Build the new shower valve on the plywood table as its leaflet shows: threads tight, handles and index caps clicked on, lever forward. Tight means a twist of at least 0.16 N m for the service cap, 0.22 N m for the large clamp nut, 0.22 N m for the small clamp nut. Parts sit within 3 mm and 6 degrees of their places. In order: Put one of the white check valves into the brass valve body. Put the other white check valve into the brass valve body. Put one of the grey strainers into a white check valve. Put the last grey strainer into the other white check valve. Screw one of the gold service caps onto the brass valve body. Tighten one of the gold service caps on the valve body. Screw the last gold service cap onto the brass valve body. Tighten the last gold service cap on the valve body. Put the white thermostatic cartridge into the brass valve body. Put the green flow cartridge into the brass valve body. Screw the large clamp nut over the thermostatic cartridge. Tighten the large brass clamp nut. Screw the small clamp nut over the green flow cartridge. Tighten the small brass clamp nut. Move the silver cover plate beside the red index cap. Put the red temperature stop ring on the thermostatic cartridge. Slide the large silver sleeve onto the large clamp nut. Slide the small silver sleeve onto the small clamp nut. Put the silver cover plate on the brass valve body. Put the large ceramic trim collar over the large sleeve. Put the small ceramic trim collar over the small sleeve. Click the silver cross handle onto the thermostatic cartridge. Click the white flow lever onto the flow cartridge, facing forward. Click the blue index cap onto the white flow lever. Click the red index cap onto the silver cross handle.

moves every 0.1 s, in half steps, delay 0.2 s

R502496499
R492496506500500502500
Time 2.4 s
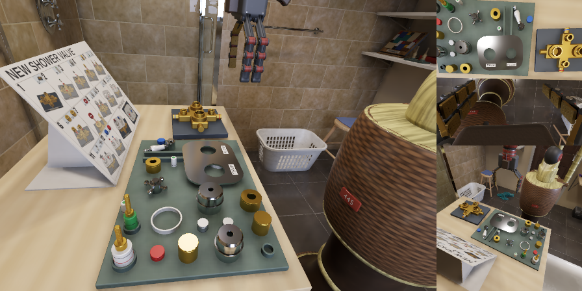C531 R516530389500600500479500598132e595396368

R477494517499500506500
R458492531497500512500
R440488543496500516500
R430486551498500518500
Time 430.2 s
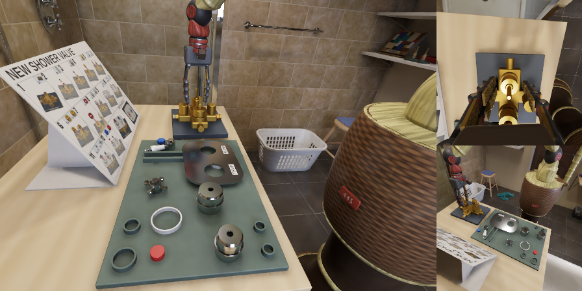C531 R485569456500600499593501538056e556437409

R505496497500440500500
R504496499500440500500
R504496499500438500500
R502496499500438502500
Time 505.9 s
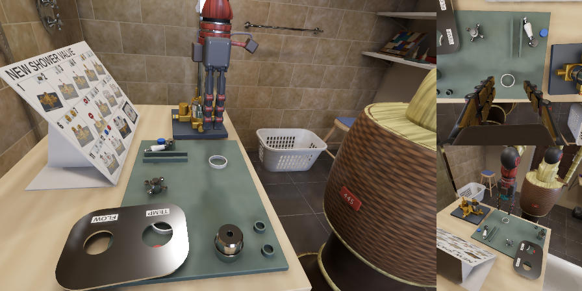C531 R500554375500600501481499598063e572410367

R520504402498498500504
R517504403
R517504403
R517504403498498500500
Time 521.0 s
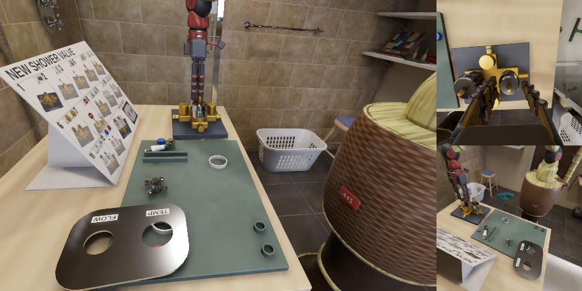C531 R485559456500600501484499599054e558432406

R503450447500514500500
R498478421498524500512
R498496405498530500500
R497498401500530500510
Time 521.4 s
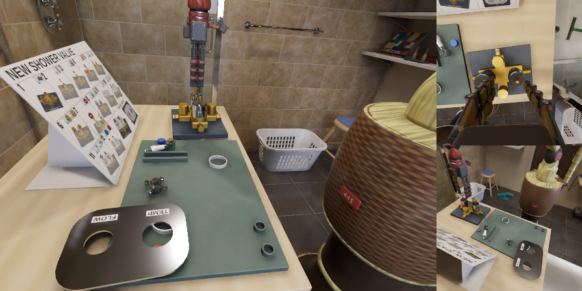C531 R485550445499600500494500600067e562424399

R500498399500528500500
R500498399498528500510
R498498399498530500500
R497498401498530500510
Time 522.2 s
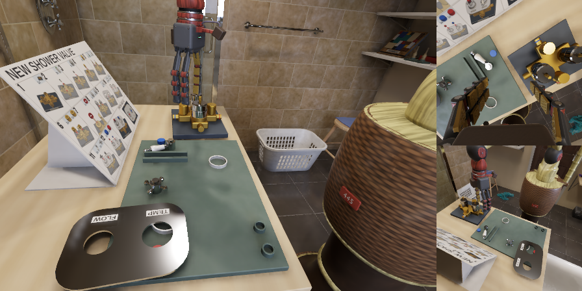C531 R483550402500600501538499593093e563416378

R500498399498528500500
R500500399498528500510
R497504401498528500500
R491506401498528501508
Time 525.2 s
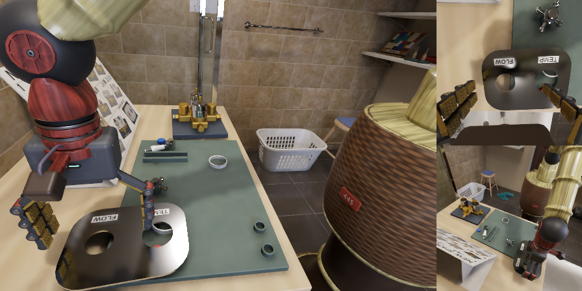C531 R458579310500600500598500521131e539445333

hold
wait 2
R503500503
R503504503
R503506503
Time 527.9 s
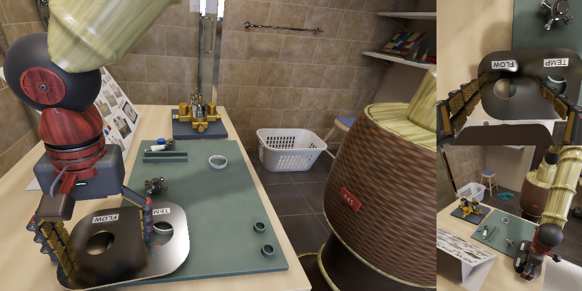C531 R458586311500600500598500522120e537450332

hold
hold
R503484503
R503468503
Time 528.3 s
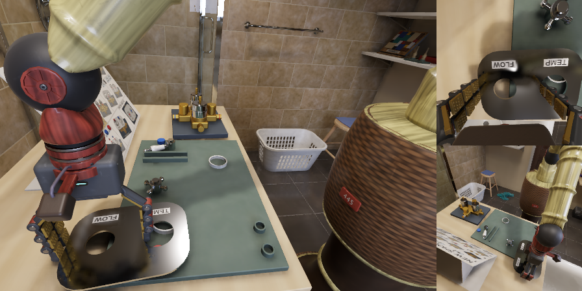C531 R458586311500600500598500522120e537449332

R501446504
R508438510500502500500
R515442522500508500500
R526452535500516498500
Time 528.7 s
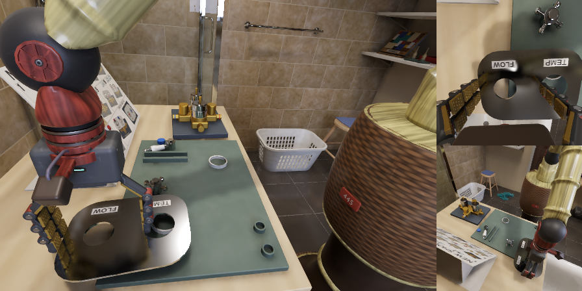C531 R459578311499600500598501521120e540443334

R534460545499520498500
R538462548498522500500
R538464548500522498500
R538464548500522498500
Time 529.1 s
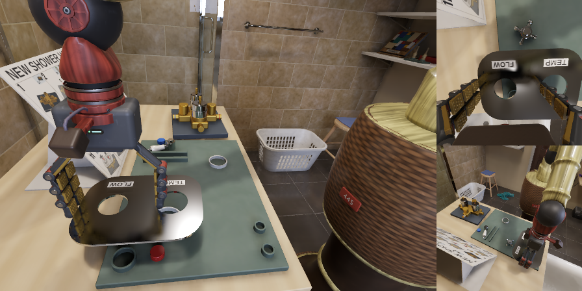C531 R465569320499600499600501507120e546433339

R536466548500522498500
R537468550500520498500
R534470554500520498500
R531472557500522498500
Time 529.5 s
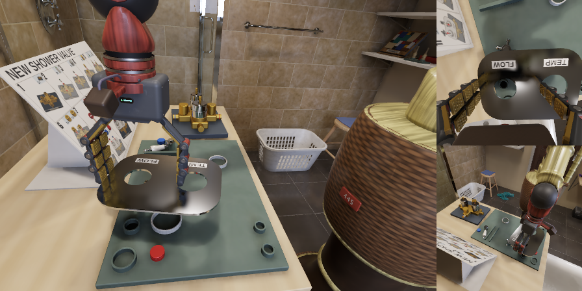C531 R473563330499600499600501491120e553425345

R527476560500522498500
R522482561500522498500
R517486564500522498500
R517488566500524498500
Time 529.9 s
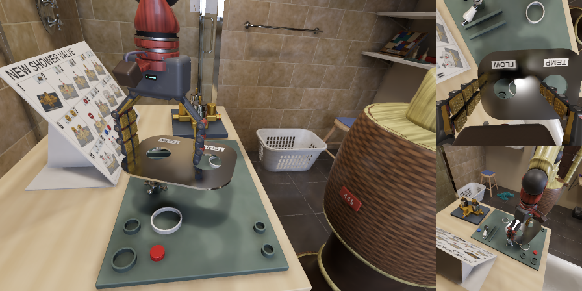C531 R478559341499600499597500477120e557420349

R515486567502524500500
R517486568502522500500
R517486566500522498500
R515488565500524498500
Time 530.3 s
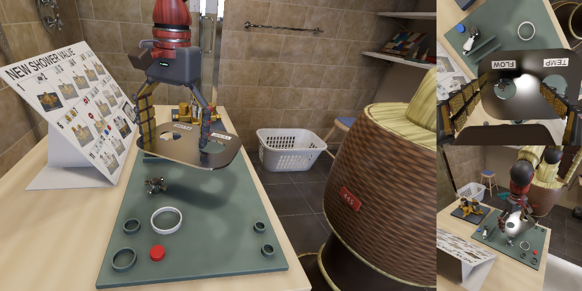C531 R481557355499600500592500460120e560417356

R513488565500522500500
R516488563502522500500
R517486564502522500500
R517486564500524498500
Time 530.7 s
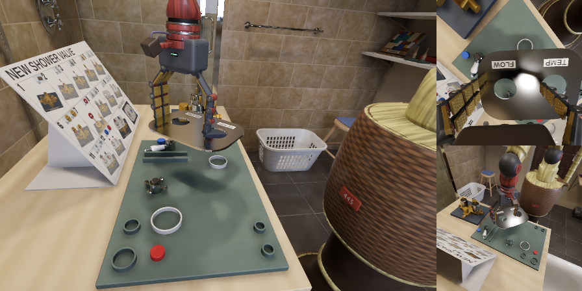C531 R485555371499600499582500443120e563415364

R516488563500524498500
R513488565500522500500
R513490565502522500500
R511490564502522500500
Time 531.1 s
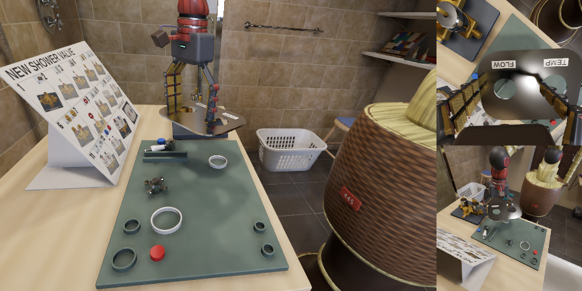C531 R487553385500600499571500429120e565414371

R509494564500518498500
R505494565500516498500
R501496564500516498500
R499496565502518500500
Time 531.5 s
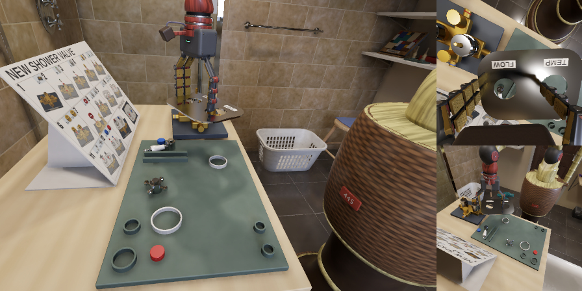C531 R489552398500600499561499421120e566414376

R501496566502518500500
R501496564500516500500
R499494565500516500500
R501496566502516500500
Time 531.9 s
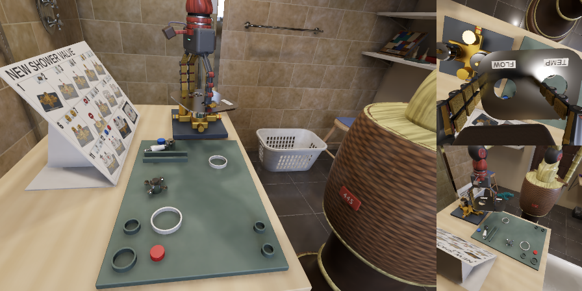C531 R488552412500600499550499413120e565416383

R499496565502516500500
R499496564502516500500
R499496565500518500500
R501498566500518500500
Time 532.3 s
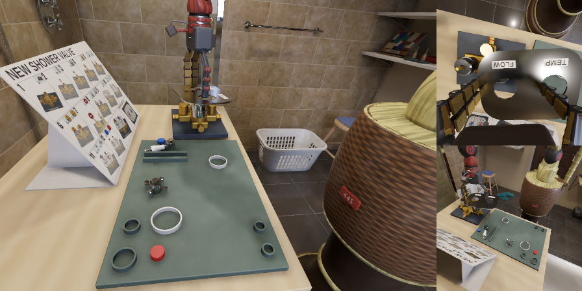C531 R488552427501600499539499408120e563419390

R499498565500516500500
R499496565502516500500
R499498564502516500500
R500502558502514500500
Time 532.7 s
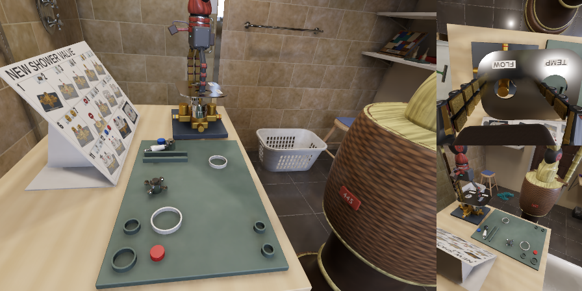C531 R487553444501600499525499403120e561425399

R500510543
R498514524500502500500
R500510508
hold
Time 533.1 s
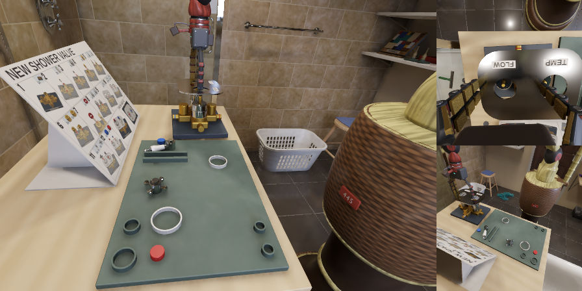C531 R486556453501600499519499402120e560429405

hold
hold
hold
hold
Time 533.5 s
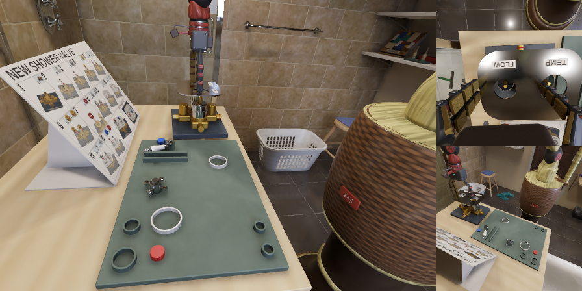C531 R486556454501600499519499402120e559430405

hold
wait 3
R503496497
R503496495
hold
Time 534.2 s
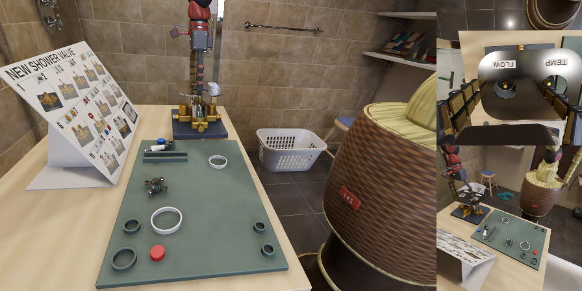C531 R486556454501600499519499402120e559430405

hold
hold
R502496499
R502500499498500500500
R502504500
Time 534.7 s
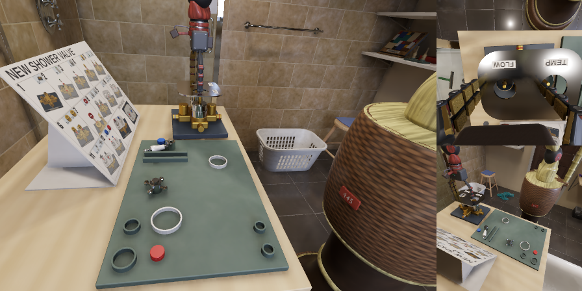C531 R486556453501600499519499402120e559430405

R502508500498500500500
R502506500496500499500
R502506499
R502506499498500501500
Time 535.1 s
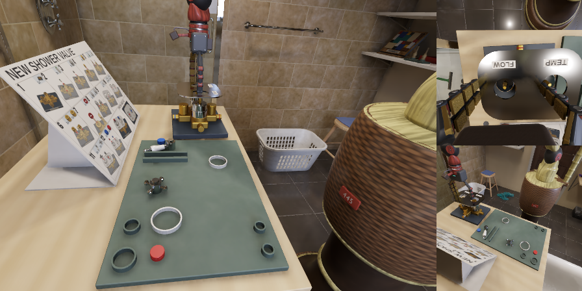C531 R486558454501600498519498402120e559431406

R502506499
R502506499
R502506499
R502506499
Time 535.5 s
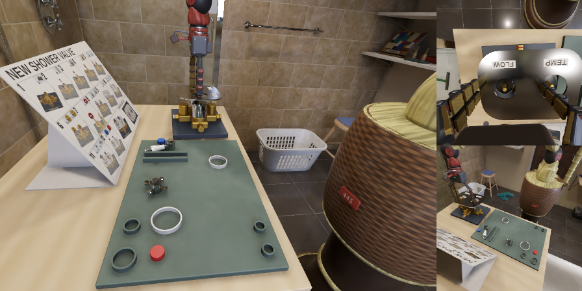C531 R486561454501600496519496402120e558433407

R502506500
R502504499
hold
hold
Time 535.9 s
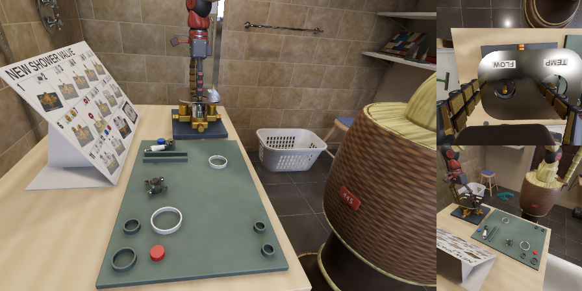C531 R486564454501600496519496402120e557434408

hold
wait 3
R500496500
R500498500
R502498500
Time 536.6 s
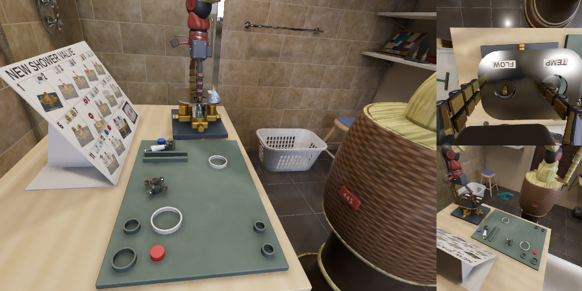C531 R486564454501600496519496402120e557435408

R502498499
R502498499
hold
R502498499
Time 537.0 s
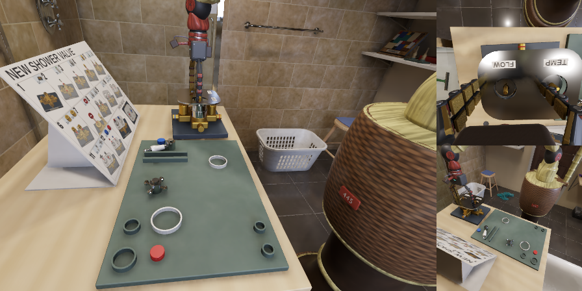C531 R485564454501600496519496402120e557435408

hold
R502498499
hold
hold
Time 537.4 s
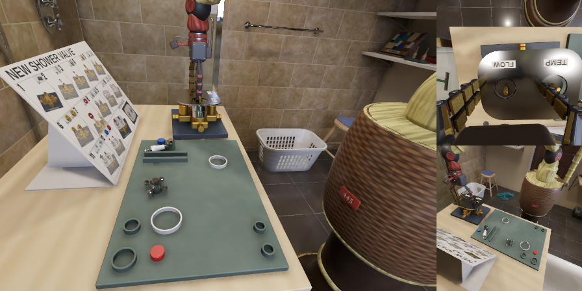C531 R485565454501600496519496402120e556435408

hold
hold
R505496497
R503498497
hold
R502494499
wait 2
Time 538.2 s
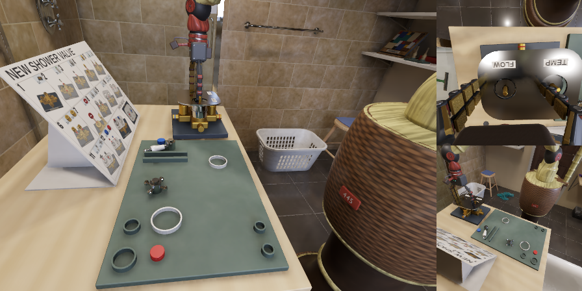C531 R485565454501600496519496402120e556436408

hold
hold
hold
R502496499500500500515
R502496499500500500506
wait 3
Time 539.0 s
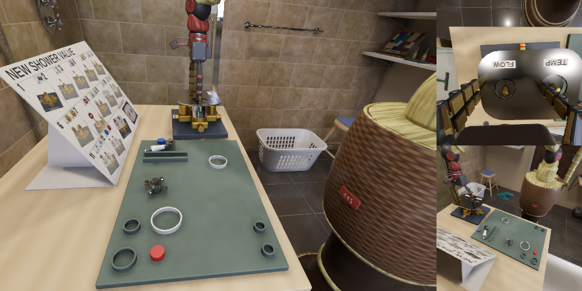C531 R485565454501600496519496402120e556435408

hold
hold
hold
hold
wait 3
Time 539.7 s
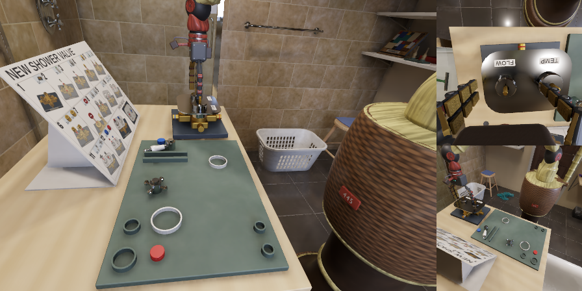C531 R485565454501600496519496402126e556435408

R502476499
R503452497500500500497
R502430490
R504428476500498500491
R500448449502494500500
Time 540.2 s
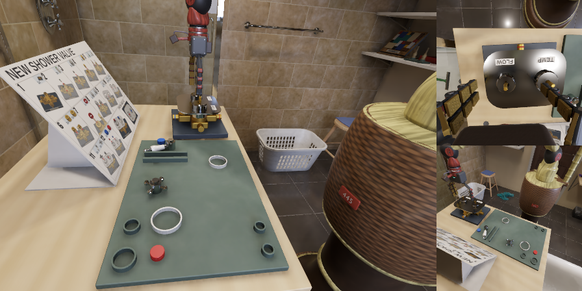C531 R486557453501600496519496402126e559431406

R501476420502490500485
R501494403502486500500
R501498402502486500485
R501500402502486500500
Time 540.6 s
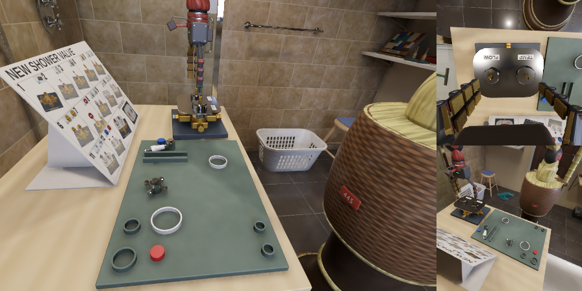C531 R485551441501600498524498403116e561424399

R501500402500486500495
R499502401500488500500
R500504399500488500494
R500508399500486500500
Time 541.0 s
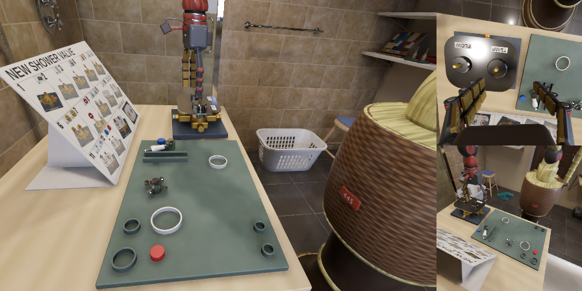C531 R485552417501600500535500406099e562419386

R499510401500486500496
R499512403500488502500
R499512403498488501496
R497512403498488500500
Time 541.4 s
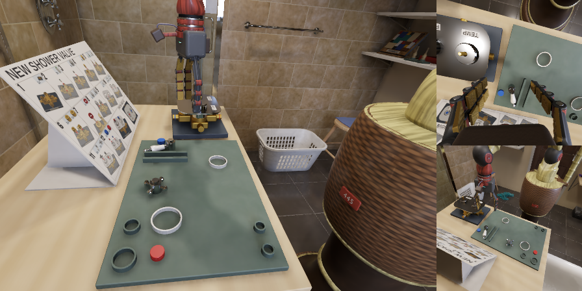C531 R484554396500600501544501410092e562417375

R497514401498486500496
R499514401498486500500
R499512403498488501496
R499510403498488501500
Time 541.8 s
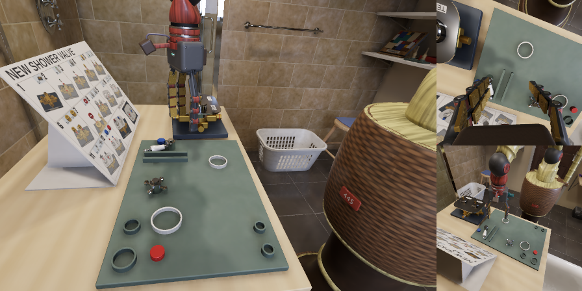C531 R483558374501600501553500415085e560418366

R499512401498486500495
R495514400500486500500
R495516400500488502496
R498518405498488501500
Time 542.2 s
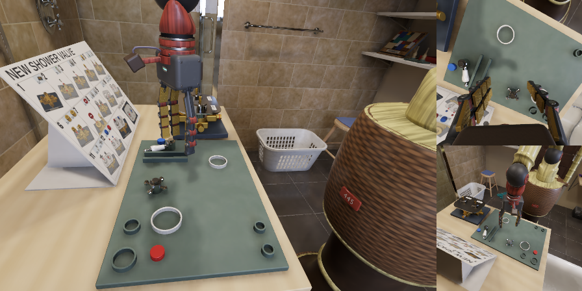C531 R483561356501600501560500420077e559419358

R499524411498488500500
R499540419498492500500
R498554430
R500550449
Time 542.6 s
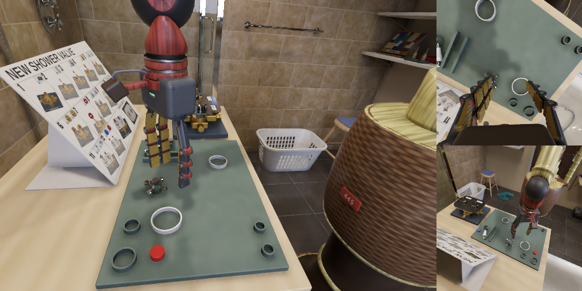C531 R482566335501600501567500426074e556422348

R498536467
R501518486
R502504499
hold
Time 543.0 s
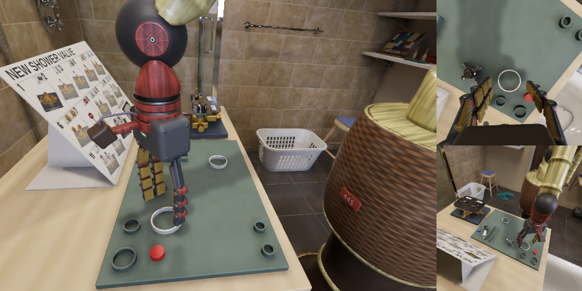C531 R481577325501600501567500426074e551429341

hold
hold
hold
hold
R501498504
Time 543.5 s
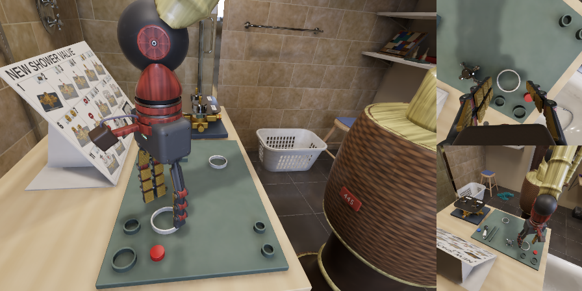C531 R481577325501600500567500426074e551430340

R501498506
hold
hold
hold
R501498502500500500503
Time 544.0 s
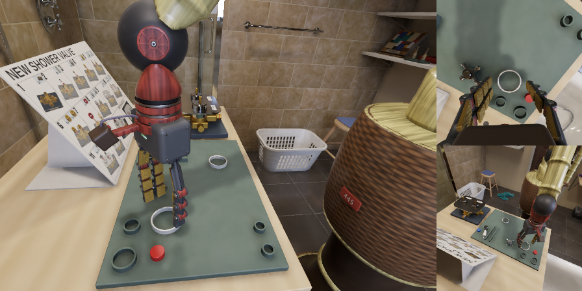C531 R481577325501600500567500426074e550430341

R502502500
R502506500500500502495
R502508500
R501508502
R501508502
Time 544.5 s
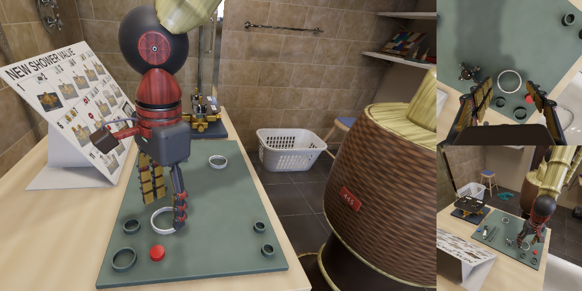C531 R481579325500600500567500426076e550431341

R501508502
R503508503
R503508503
R501508502
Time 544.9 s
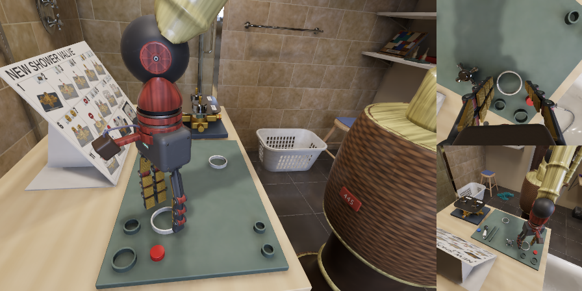C531 R481581325500600500567500426069e549433340

R502508500
R502508500
hold
R501498502
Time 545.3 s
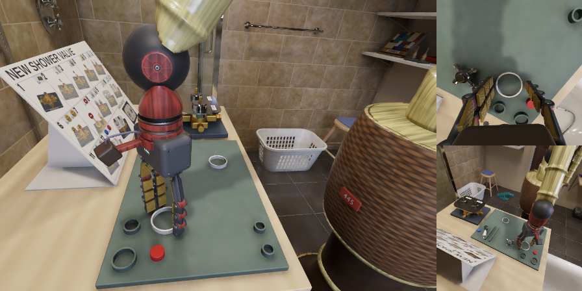C531 R481584325500600500567500426069e548434340

hold
hold
R501496502500500500484
hold
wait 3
